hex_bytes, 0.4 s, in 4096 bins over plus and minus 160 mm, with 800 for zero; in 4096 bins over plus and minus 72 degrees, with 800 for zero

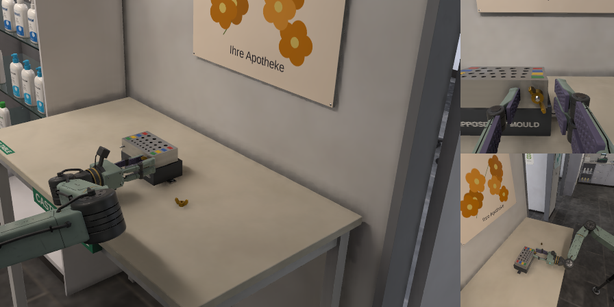R -219 765 1490, 74 0 67, 67 0 -74, 46. Base. Camera 837, 2 44 90, 100 -4 0

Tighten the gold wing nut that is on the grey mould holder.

800800800800800800FEE800800800
